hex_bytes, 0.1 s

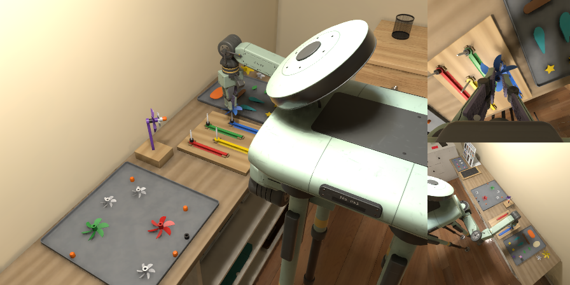R 21 914 1306, 0 100 -1, 89 1 46, 13. Base. Camera 1041, -3 65 76, 100 5 0

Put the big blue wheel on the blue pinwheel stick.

800800800800800800FFF800800800
